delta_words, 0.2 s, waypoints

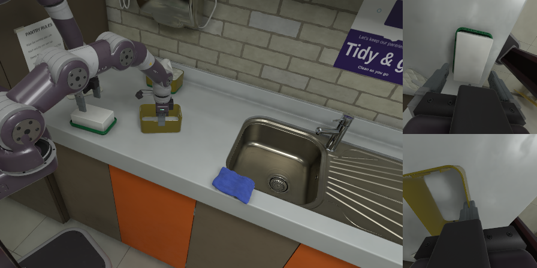R -87 770 913, 0 100 3, 16 3 -99, 2. L -384 716 944, 0 100 0, -28 0 -96, 94. Base. Camera 833, 7 67 74, 99 -11 0

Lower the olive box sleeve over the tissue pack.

R right 1 up 9 tipaway 0 close 2 L left 9 up 6 away 4 ccw 5 B500501501
